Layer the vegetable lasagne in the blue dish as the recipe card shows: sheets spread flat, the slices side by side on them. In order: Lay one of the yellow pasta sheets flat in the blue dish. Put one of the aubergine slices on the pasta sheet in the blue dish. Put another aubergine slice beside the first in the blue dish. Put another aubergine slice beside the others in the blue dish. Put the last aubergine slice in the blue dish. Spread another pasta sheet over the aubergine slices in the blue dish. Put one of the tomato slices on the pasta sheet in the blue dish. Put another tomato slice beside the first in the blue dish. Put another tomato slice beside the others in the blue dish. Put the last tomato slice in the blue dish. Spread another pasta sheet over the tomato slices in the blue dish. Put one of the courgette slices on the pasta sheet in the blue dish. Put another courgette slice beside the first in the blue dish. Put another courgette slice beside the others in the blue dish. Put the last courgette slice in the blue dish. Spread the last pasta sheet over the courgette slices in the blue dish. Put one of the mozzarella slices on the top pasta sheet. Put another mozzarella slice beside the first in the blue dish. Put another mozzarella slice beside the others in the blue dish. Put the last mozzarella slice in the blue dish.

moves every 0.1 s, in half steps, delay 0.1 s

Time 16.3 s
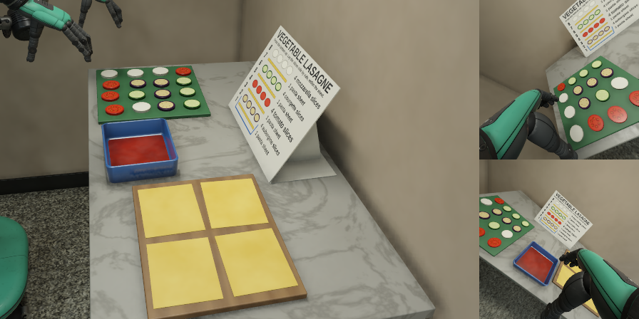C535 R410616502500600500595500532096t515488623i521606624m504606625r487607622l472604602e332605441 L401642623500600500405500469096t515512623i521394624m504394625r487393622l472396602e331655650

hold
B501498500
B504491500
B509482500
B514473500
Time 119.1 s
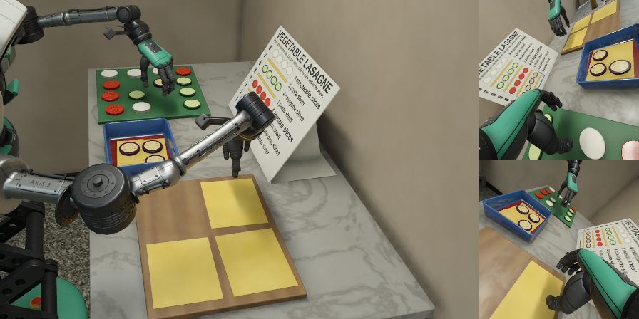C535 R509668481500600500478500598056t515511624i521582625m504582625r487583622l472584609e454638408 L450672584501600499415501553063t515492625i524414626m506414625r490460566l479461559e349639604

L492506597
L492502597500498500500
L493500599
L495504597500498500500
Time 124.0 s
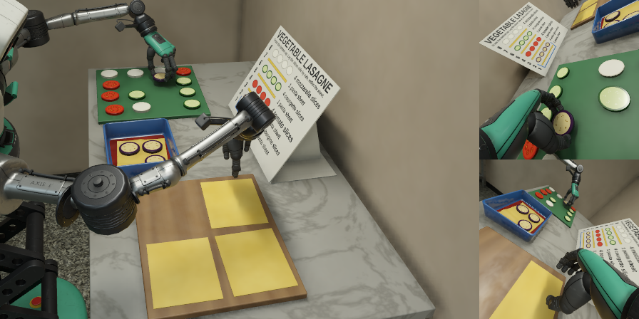C535 R509668481500600500478500598056t515511624i521582625m504582625r487583622l472584609e454639408 L448681623500600499414501552047t515486624i524424625m506424625r490460559l479460553e354641604

L494426460r500499498l500499498
L496452435500502500500
L497480415500504500500
L495496403500506500500r499498499l500499499
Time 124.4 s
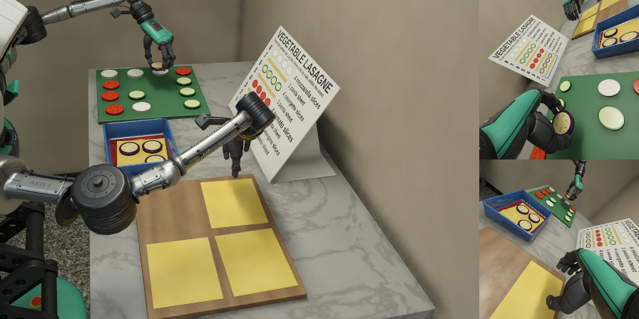C535 R509668481500600500478500598056t515511624i521582625m504582625r487583622l472584609e454639408 L447669614501600500415501552047t515486624i524424625m506424625r491459557l479459551e352639604

L494498402498506501500
L497498402
L499498402500504500500
L498498401500504500500
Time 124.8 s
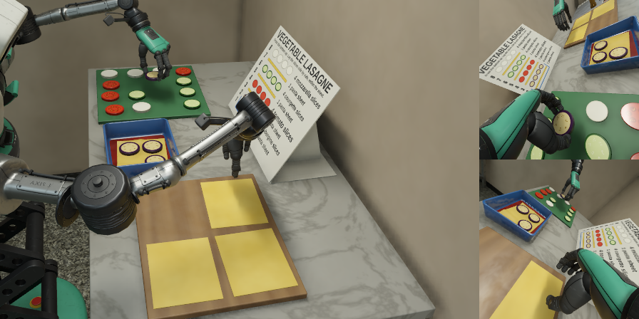C535 R509668481500600500478500598056t515511624i521582625m504582625r487583622l472584609e454639408 L446669594500600500416500555047t515486624i524424625m506424625r490458556l478458551e347639604

L497498399500506500500e500492500
L494498402497506500500
L495496403499506498500
L496498405
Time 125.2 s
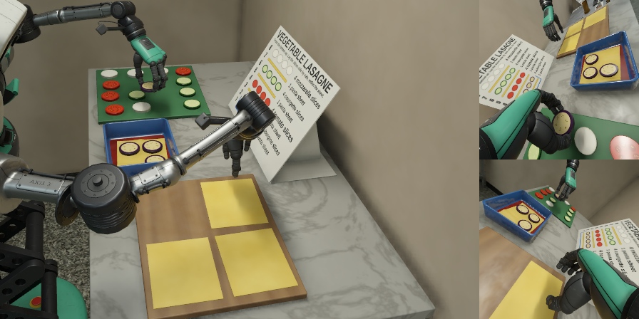C535 R509668481500600500478500598056t515511624i521582625m504582625r487583622l472584609e454638408 L446668574500600500419500558046t515486624i524424625m506424625r490458556l478458551e347638604

L498496403500504500500
L496496405498504501500
L494498405500506500500
L494500405e536492498
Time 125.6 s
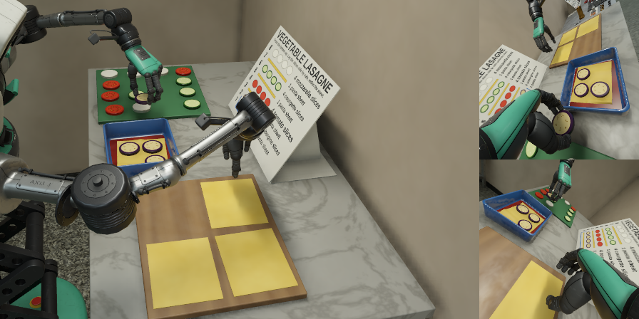C535 R509668481500600500478500598056t515511624i521582625m504582625r487583622l472584609e454638408 L445668555500600500420500560046t515486624i524425625m506424625r490458556l478458551e351638604

L495502403499504498500e541490496
L494502402500504500500e549490495
L491500399500506500500
L491502399500506500500
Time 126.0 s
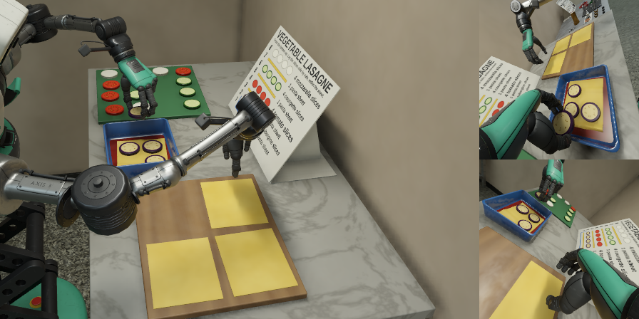C535 R509668481500600500478500598056t515511624i521582625m504582625r487583622l472584609e454639408 L444668535500600501422500563046t515486624i524425625m506424625r490458556l478458551e360637603

L497502399
L498506401499504498500
L496518410499504498500
L496546432500504500500
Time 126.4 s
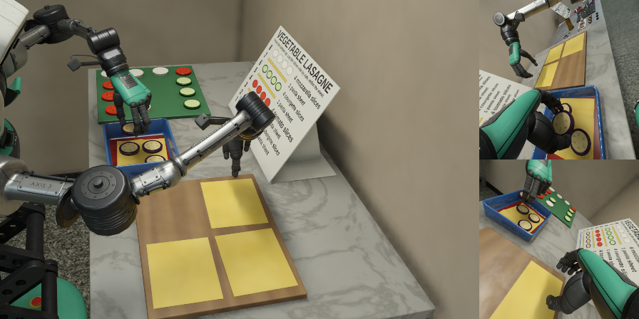C535 R509668481500600500478500598056t515511624i521582625m504582625r487583622l472584609e454639408 L443669515501600500424500565046t515486624i524425625m506424625r490458556l478458551e374635599

L496568456e529516488
L499574480e512522495
L499562493e500522500
L499548498e497522503
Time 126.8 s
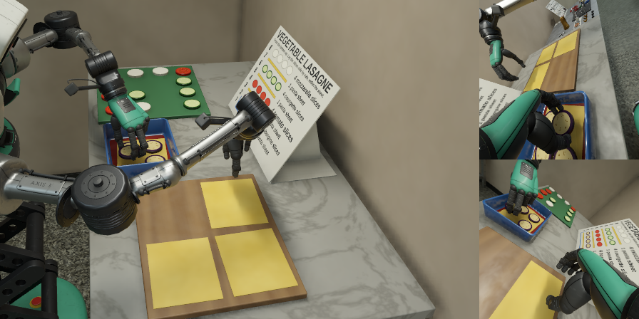C535 R509668481500600500478500598056t515511624i521582625m504582625r487583622l472584609e454639408 L443684507500600501425500566046t515486624i524425625m506424625r490458556l478458551e382639596

L500528500e497512503
L500514500e498506501
hold
hold
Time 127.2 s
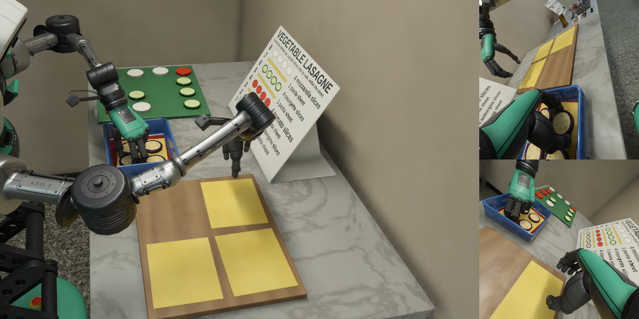C535 R509668481500600500478500598056t515511624i521582625m504582625r487583622l472584609e454639408 L443688507500600500425500566046t515486624i524425625m506424625r490458556l478458551e381641596

hold
hold
L500502500
L500504500
L500504500
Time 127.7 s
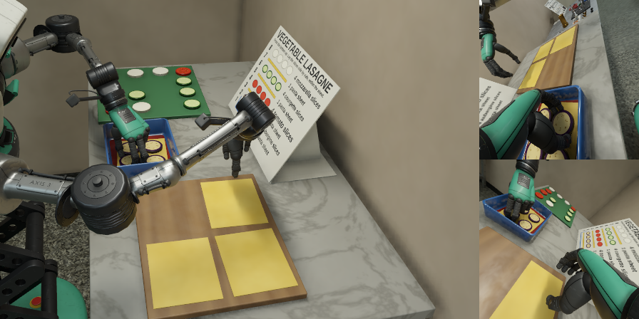C535 R509668481500600500478500598056t515511624i521582625m504582625r487583622l472584609e454639408 L443688507500600500425500566046t515486624i524425625m506424625r490458556l478458551e381641596

L501504502
L501504502
L501504502
L500504500
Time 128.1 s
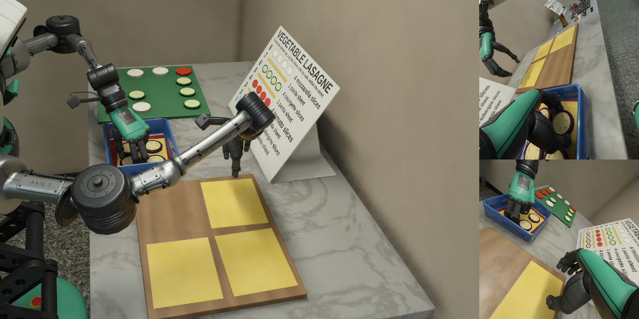C535 R509668481500600500478500598056t515511624i521582625m504582625r487583622l472584609e454639408 L443689507500600500425500566046t515486624i524425625m506424625r490458556l478458551e381641596

L500504500
L500500500i499505499m500505499r500499500
L500498500
hold
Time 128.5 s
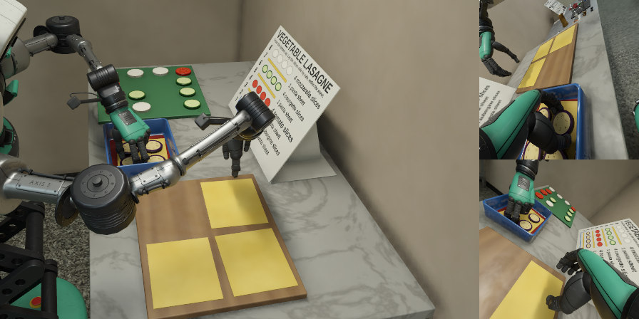C535 R509668481500600500478500598056t515511624i521582625m504582625r487583622l472584609e454639408 L443689507501600500425500566046t515486624i524425625m506424625r490457556l478458551e381642596

hold
hold
hold
Li500504500
Lt500496500i500502500m500502500
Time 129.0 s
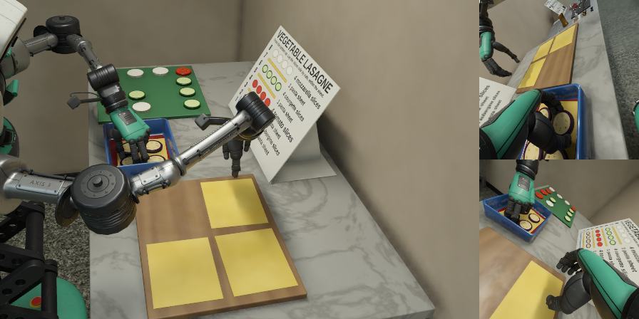C535 R509668481500600500478500598056t515511624i521582625m504582625r487583622l472584609e454639408 L443689507500600501425500566046t515486624i524426625m506424625r490457556l478458551e381642596

Lt500501500i500499500m500499500
L499498498t500501500
Lt500502500i500498500m500498500
Lt500502500i500498500m500498500
Lt500504500i500496500m500496500
Lt500504500i500492500m500493500r500502503l500502504
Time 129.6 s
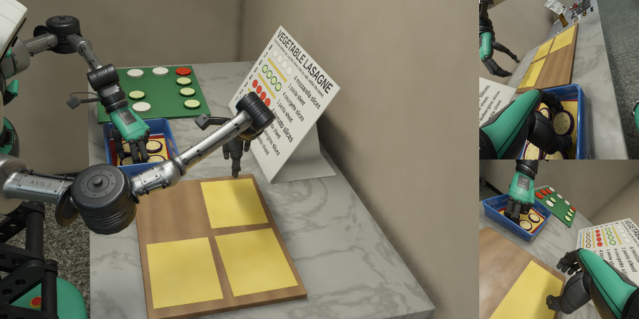C535 R509668481500600500478500598056t515511624i521582625m504582625r487583622l472584609e454639408 L443689507500600501425500566050t515488624i524423625m506422625r490457556l478458551e382642596

Lt500502500r500501503l500501503
Lr500502507l501502506
Lr500500504l500501503
Li500499500r500500504l500500503
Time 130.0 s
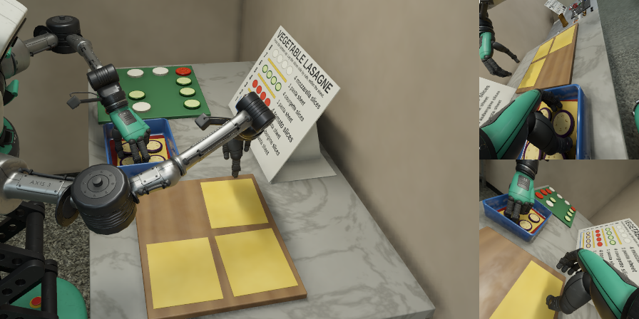C535 R509668481500600500478500598056t515511624i521582625m504582625r487583622l472584609e454639408 L443689507500600501425500566061t515492624i524416625m506415625r490459562l478460556e382641596

L500498500r500500502l500500502
L500494500r500500502
L499492498
L499494498r500501501l501500501
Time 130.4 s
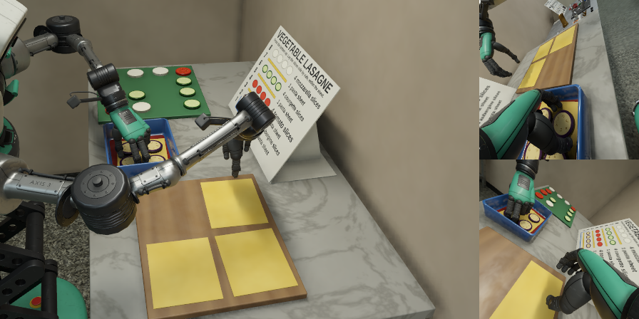C535 R509668481500600500478500598056t515511624i521582625m504582625r487583622l472584609e454639408 L443688507500600500425500566061t515492624i524415625m506415625r490459565l478460558e382641596

Lr500501501
hold
Lr500500501
hold
L500496500
L500486500
L500472500
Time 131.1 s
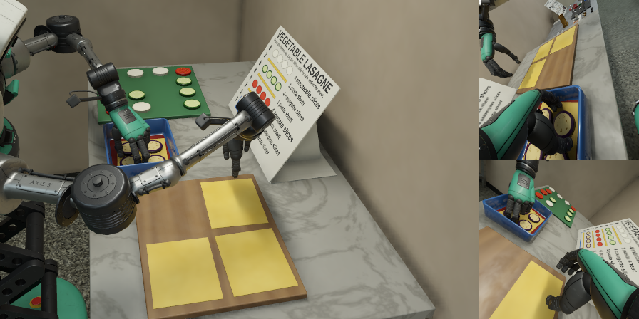C535 R509668481500600500478500598056t515511624i521582625m504582625r487583622l472584609e454639408 L443688507500600501425500566061t515492624i524415625m506415625r490460566l479460559e382641596

L498454501
L497438505
L495422515
L491420529
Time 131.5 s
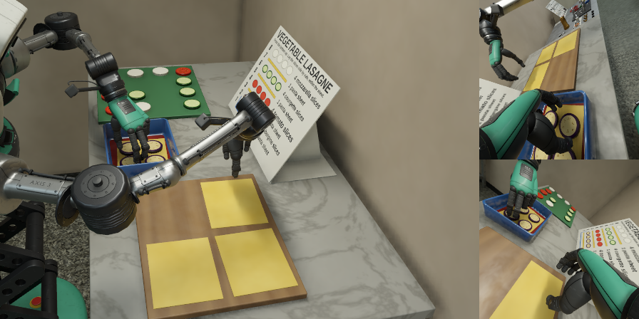C535 R509668481500600500478500598056t515511624i521582625m504582625r487583622l472584609e454639408 L443678507501600500425500566061t515492624i524415625m506415625r490460566l479460559e381637597

L481438554498498501500
L474464576e420494530
L469486589500498500500e404502530
L468496591500498500500e401508523
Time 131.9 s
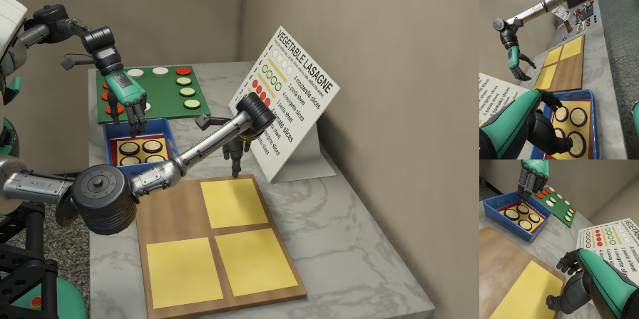C535 R509668481500600500478500598056t515511624i521582625m504582625r487583622l472584609e454639408 L439667519501600500424501566061t515492624i524415625m506415625r490460566l479460559e367635602

L467498593500496500500
L464496593
L463496594501496502500
L465492597
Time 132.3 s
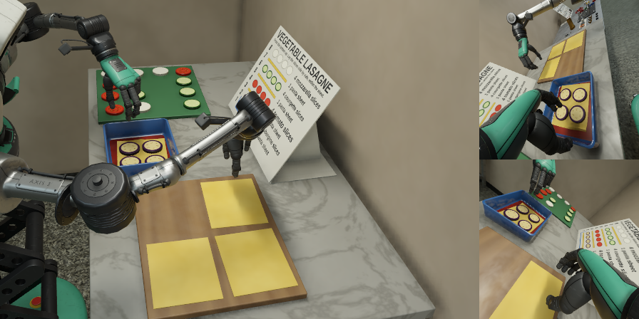C535 R509668481500600500478500598056t515511624i521582625m504582625r487583622l472584609e454638408 L433666535502600500423501564061t515492624i524415625m506415625r490460566l479460559e351637604

L468490597500496503500
L468492594
L466494591500498500500
L466498586500498500500e440508483
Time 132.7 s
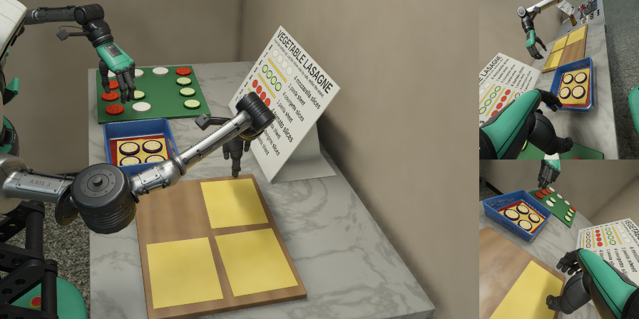C535 R509668481500600500478500598056t515511624i521582625m504582625r487583622l472584609e454638408 L426665555501600499422501562061t515492624i524415625m506415625r490460566l479460559e333637602

L472498578500496500500e456510486
L480498565
L487494546
L490498528
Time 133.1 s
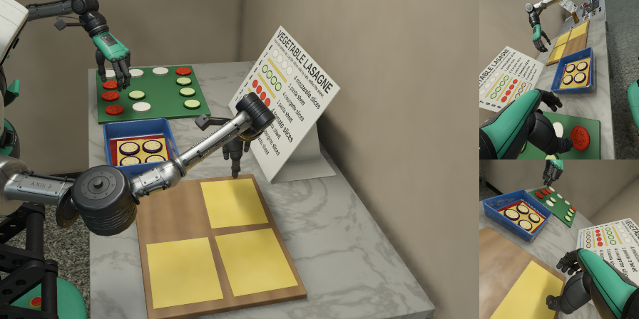C535 R509668481500600500478500598056t515511624i521582625m504582625r487583622l472584609e454639408 L421664571501600499421502561061t515492624i524415625m506415625r490460566l479460559e323639599

L495498512
hold
hold
hold
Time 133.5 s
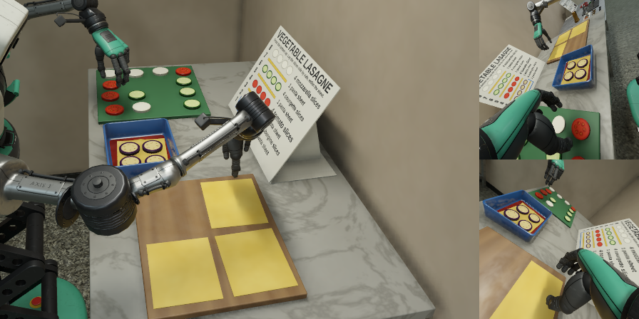C535 R509668481500600500478500598056t515511624i521582625m504582625r487583622l472584609e454639408 L419664574501600499421501561061t515492624i524415625m506415625r490460566l479460559e322639599

L499500498
Rt500499500i501502500m500501500
Rt500493501i501508501m500505500r500490498l501497500
Rt500485501i502513501m501513501r501473486l503478497
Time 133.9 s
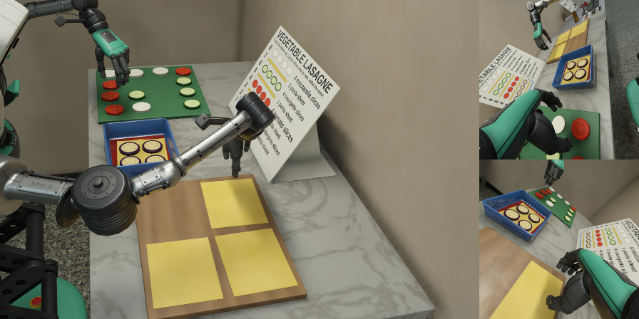C535 R509668481500600500478500598058t515511624i521584625m504583625r487583621l472584609e454639408 L419664574501600499421501561061t515492624i524415625m506415625r490460566l479460559e322639599

Rt500482499i502519499m502519500r502459463l507457479
Rt500484498i502512499m502518500r502471455l506460459
Ri501507499m501511499r502487462l503481457
Ri501504499r501498481l501497475
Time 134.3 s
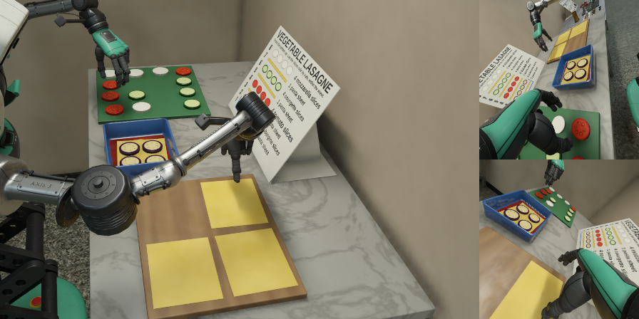C535 R509668481500600500478500598096t515490624i523603625m506604626r490541578l479538578e454639408 L419664574501600499421501561061t515492624i524415625m506415625r490460566l479460559e322639599

Rl500501491
Rr500500498l500501497
Rt500506502i500498501m500498500
R500508500t500512501i500492501m500493500l500500498
R501518502t500515501i500489501m500488500
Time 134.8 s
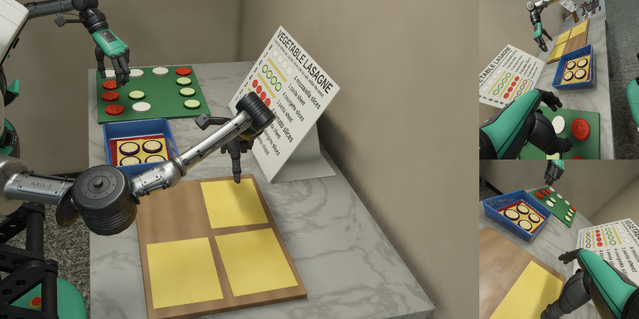C535 R509668481500600500478500598096t515491624i524604625m506605625r490540566l479539560e454639408 L419664574501600499421501561061t515492624i524415625m506415625r490460566l479460559e322639599

R500534503t500511500i500488500m500488500
R500548506t500510500i500489500m500488500
R497558505500502500500t500512500i500489500m500488500e496520493
R495560507t500512500i500488500m500488500
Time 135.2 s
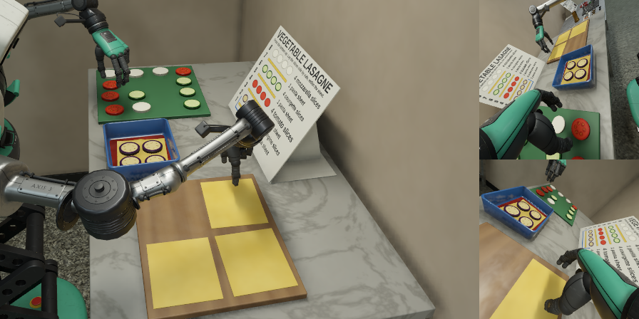C535 R509676481500600500478500598067t515507625i524588626m506589625r490540566l479539559e454643407 L419664574501600499421501561061t515492624i524415625m506415625r490460566l479460559e321639599

R494548505t500509500i500489500m500489500
R494538502i500498500m500498500r500500499
R498518501t500498500i500499500m500499500r500500499
Rt500499500i500498500m500499500
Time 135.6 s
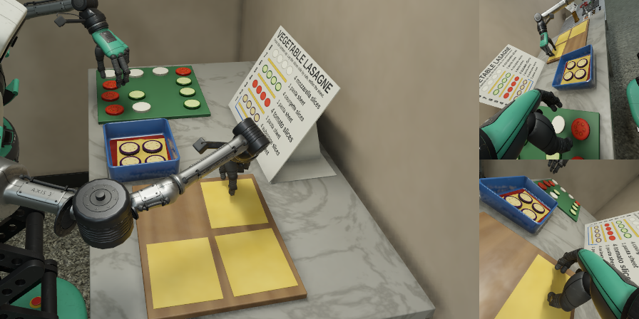C535 R508685482500600500479500598047t515517625i524579626m506579625r490540566l479539559e453646406 L419664574501600499421501561061t515492624i524415625m506415625r490460566l479460559e321638599

Rt501510498i499492499m500493499r500500499l500501499
Rt500502500i500498500m500497500r500500501l500500501
Rr500500501l500500501
R502500499
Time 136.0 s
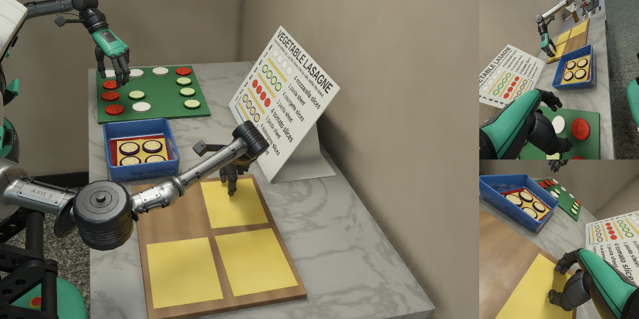C535 R508685482500600500479500598039t515521624i524574625m506575625r490540566l478539559e453646406 L419664574501600499421501561061t515492624i524415625m506415625r490460566l479460559e321638599

R502502496
R502504493
R500508494
R500508497
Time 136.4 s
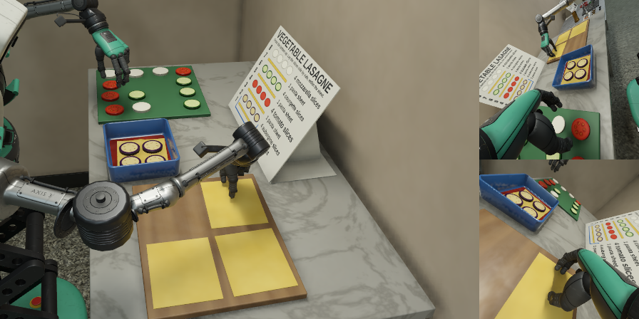C535 R508686482500600500479500598043t515518625i524576626m506576625r490540566l478539560e453646406 L419664574501600499421501561061t515492624i524415625m506415625r490460566l479460559e321638599

R500508500
R500506500
R498508501
R500500500
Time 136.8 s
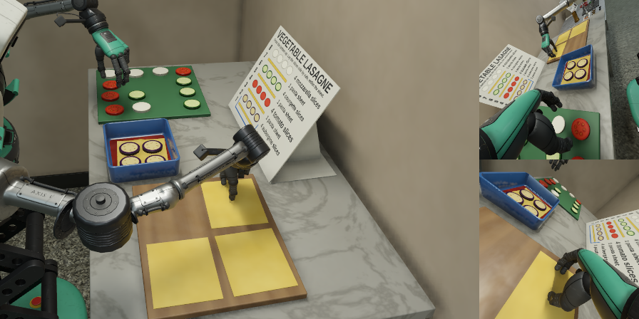C535 R509687481500600500479500598043t515518625i524576625m506576625r490540566l478539560e453647406 L419664574501600499421501561061t515492624i524415625m506415625r490460566l479460559e321638599

hold
hold
hold
hold
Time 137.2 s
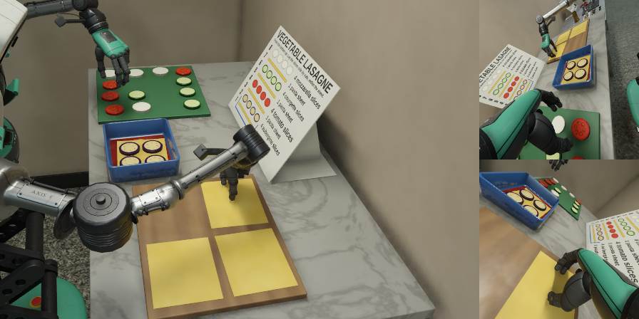C535 R509687481500600500479500598043t515518625i524576625m506576625r490540566l478539560e453647406 L419664574501600499421501561061t515492624i524415625m506415625r490460566l479460559e321638599

hold
hold
R500502500
R500504500
hold
Rt501501499i499500500
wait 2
R500504500
Rt500499501i500501500
Rt499501501i500498500m501498500
Rt499504500i500495500m500495500
Rt499505500
R502506499i500495500m500495500
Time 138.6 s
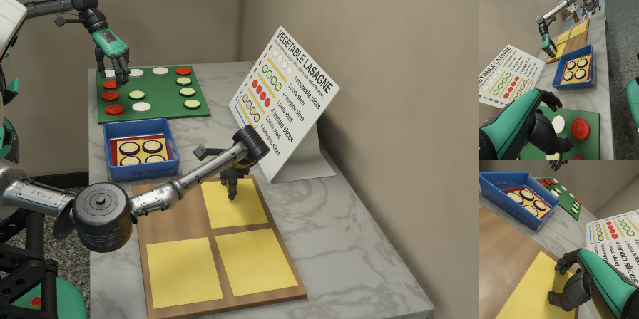C535 R508687482500600500479500598039t515519624i523574626m506572625r490540566l478539560e453647406 L419664574501600499421501561061t515492624i524415625m506415625r490460566l479460559e321638599

Rt500505500i500494500m500495500
R500506497t500505500m500495500
Rt500505500i500498500m500495500
Rt500505500m500495500
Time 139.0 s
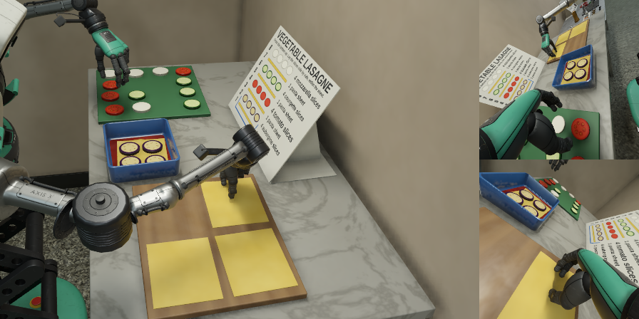C535 R508687482500600500479500598031t515523625i524572626m506567625r490540566l478539560e453647406 L419664574501600499421501561061t515492624i524415625m506415625r490460566l479460559e321638599

Rt500506499m500495500
Rt500507499m500495500
Rm500495500
Rt500504500m500495500
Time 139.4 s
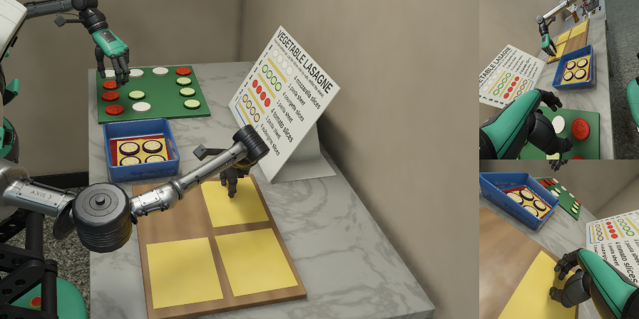C535 R508687482500600500479500598024t515528624i524573626m506561625r490540566l478539560e453647406 L419664574501600499421501561061t515492624i524415625m506415625r490460566l479460559e321638599

Rt500503500m500495500
Rm500495500
Rt500503500m500495500
Rt500503500m500495500
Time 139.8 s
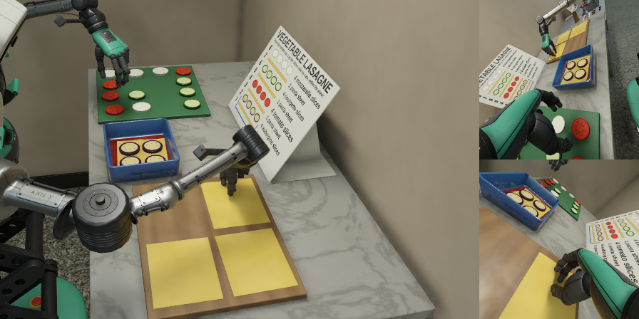C535 R508687482500600501479499598016t515533624i524572626m506554625r490540566l478539560e453647406 L419664574501600499421501561061t515492624i524415625m506415625r490460566l479460559e321638599

Rt500503501m500495500
Rt500504500m500494499
R500504497t500505500
Rt500506499
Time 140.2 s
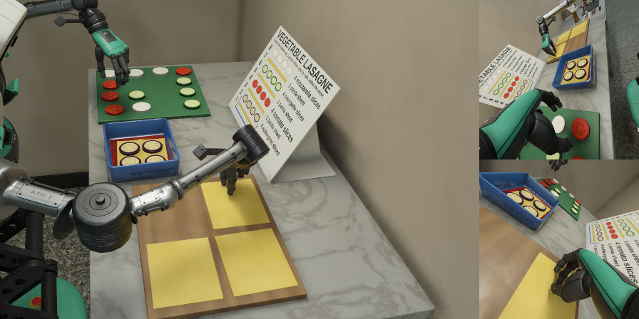C535 R508687482501600500479500598009t515536625i524571626m506548625r490540566l478539560e453647406 L419664574501600499421501561061t515492624i524415625m506415625r490460566l479460559e321638599

Rt500506499m500499500
R500506500t500507499
hold
Rt500507499
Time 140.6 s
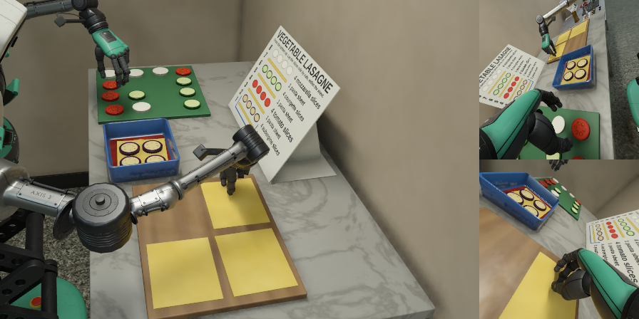C535 R508687481500600500479500598007t515538625i524572626m507548626r490540566l478539560e453647406 L419664574501600499421501561061t515492624i524415625m506415625r490460566l479460559e321638599

Rt500508499
Rt501509497i500494499m499496498r500500499l501500499
Rt502519492i499489497m499491495r500500497l501500497
Rt502524490i499488497m498489494r500500498l501500498
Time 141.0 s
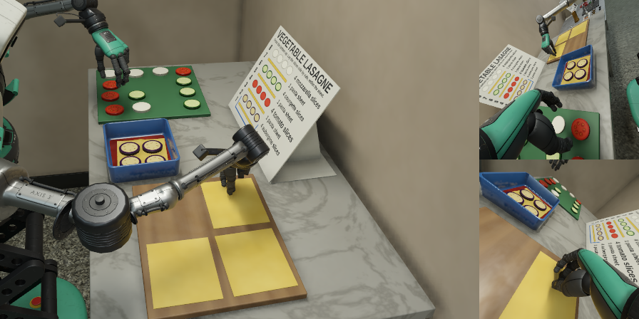C535 R508687481501600500479500598002t515541625i524568625m506547626r490540566l479539559e453647406 L419664574501600499421501561061t515492624i524415625m506415625r490460566l479460559e321638599

R500500500t500510495i499497499m499499497
R499494498t498486501i500511502m500516501r500500501l500500501
R499492498t498470502i501517502m499530501r500500502l500500502
R500492500i501517501m501531502
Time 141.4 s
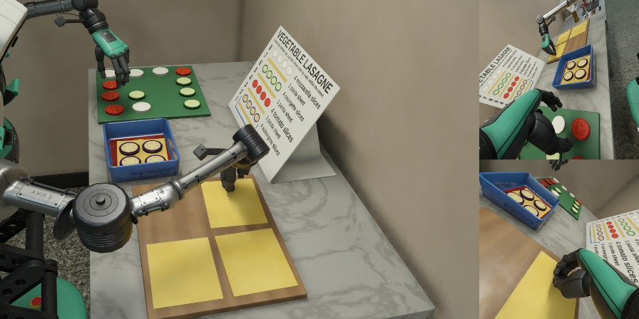C535 R508687481500600500479500598004t517542623i523568625m507555625r490540565l479539558e453647406 L419664574501600499421501561061t515492624i524415625m506415625r490460566l479460559e321638599

Rt499477500m499520499
R500498500m499508499
hold
hold
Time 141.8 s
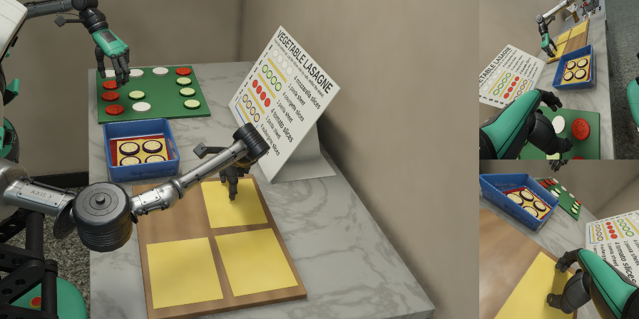C535 R508686481500600500479500598053t515513624i524581625m506581625r490540566l479539560e453647406 L419664574501600499421501561061t515492624i524415625m506415625r490460566l479460559e321638599

hold
hold
R502498493503502500500t500498500i500502500m500502500
R504498486t500496500i500504500m500504500
Rm500504500
